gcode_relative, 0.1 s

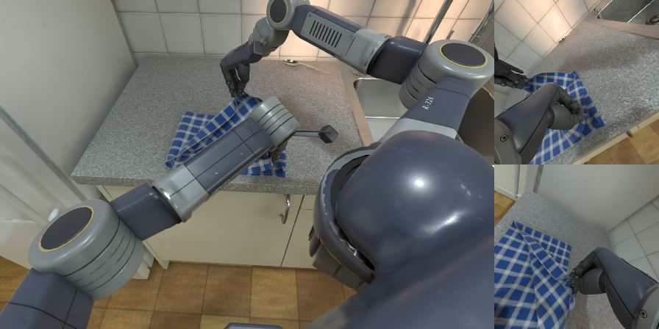R 541 -420 122, 0 0 -100, 91 42 0, 0, tips 16 40 125, 22 53 126, 2 47 126, -12 47 122, -28 49 109. L 356 -386 43, 0 -1 -100, -66 75 -1, 0, tips 15 -40 125, 21 -52 126, 5 -52 127, -12 -47 122, -27 -49 109. Camera 89 -53 523, 47 -42 -77, -67 -75 0

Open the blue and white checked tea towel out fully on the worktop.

T2 G91 G1 X-0.5 Y0.3 Z0.5
